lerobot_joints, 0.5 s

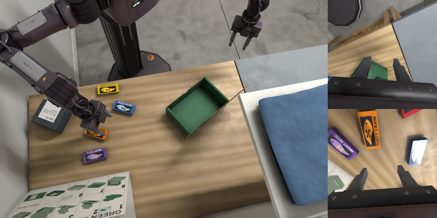R joints 101 107 -98 118 -78 3 72, 360 -448 118, 24 13 -96, -49 87 0, 70. L joints 112 54 -109 103 -69 17 78, 513 198 172, 12 -27 -96, 90 44 -1, 51. Torso joints 753. Base. Camera 710 -466 1054, -23 24 -94, 71 71 1
{"right_j1.pos": 100.7, "right_j2.pos": 106.6, "right_j3.pos": -98.3, "right_j4.pos": 118.2, "right_j5.pos": -77.8, "right_j6.pos": 2.8, "right_j7.pos": 72.5, "right_grip.pos": 64, "left_j1.pos": 112.1, "left_j2.pos": 53.9, "left_j3.pos": -109.4, "left_j4.pos": 103.4, "left_j5.pos": -68.9, "left_j6.pos": 17.0, "left_j7.pos": 78.2, "left_grip.pos": 46, "t1.pos": 752.7, "forward.pos": 0.0, "left.pos": 0.0, "turn_left.pos": 0.0}

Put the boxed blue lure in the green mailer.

{"right_j1.pos": 100.4, "right_j2.pos": 106.2, "right_j3.pos": -98.7, "right_j4.pos": 116.9, "right_j5.pos": -77.3, "right_j6.pos": 3.1, "right_j7.pos": 71.7, "right_grip.pos": 64, "left_j1.pos": 111.9, "left_j2.pos": 52.8, "left_j3.pos": -109.3, "left_j4.pos": 102.8, "left_j5.pos": -68.8, "left_j6.pos": 17.0, "left_j7.pos": 78.6, "left_grip.pos": 46, "t1.pos": 752.7, "forward.pos": -39.3, "left.pos": 107.5, "turn_left.pos": -0.1}
